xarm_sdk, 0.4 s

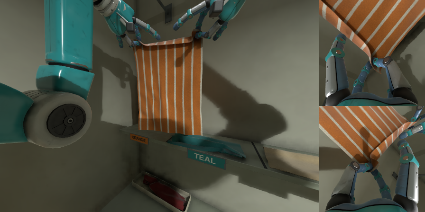R 531 -55 1522, 83 48 -26, 23 13 96, 0, tips 0 -7 120, 75 0 122, 0 3 118, -75 0 121. L 560 143 1521, 92 -28 -26, -25 8 -96, 0, tips 0 5 120, 75 0 122, 0 -3 119, -83 0 119. Base. Head 8 6. Camera 168 13 1331, 98 14 -11, 14 -99 0
right.set_servo_cartesian([531.3, -55.1, 1521.9, 105.2, 0.0, 120.1])
right.set_gripper_position(0)
right.move_thumb(0.0, -7.5, 120.2)
right.move_index(75.3, 0.0, 121.6)
right.move_middle(0.0, 2.5, 117.8)
right.move_ring(-75.5, 0.0, 121.5)
left.set_servo_cartesian([559.6, 143.2, 1521.0, -105.3, 0.5, -106.8])
left.set_gripper_position(0)
left.move_thumb(0.0, 4.9, 120.3)
left.move_index(75.4, 0.0, 121.8)
left.move_middle(0.0, -3.2, 118.8)
left.move_ring(-82.6, 0.0, 119.1)
base.move(0.0, 0.0, 0.0)
head.move(8.1, 6.1)

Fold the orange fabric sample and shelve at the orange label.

right.set_servo_cartesian([551.2, -37.1, 1520.9, 104.9, 0.1, 115.9])
right.move_thumb(0.0, 13.2, 103.7)
right.move_index(75.0, 0.0, 121.7)
right.move_middle(0.0, -23.2, 93.9)
right.move_ring(-75.2, 0.0, 121.6)
left.set_servo_cartesian([592.6, 159.6, 1522.2, -105.3, 0.0, -105.5])
left.move_thumb(0.0, -16.9, 102.2)
left.move_index(75.5, 0.0, 122.3)
left.move_middle(0.0, 24.7, 91.9)
left.move_ring(-84.0, 0.0, 117.5)
base.move(-0.1, 0.0, 0.0)
head.move(7.9, 6.0)
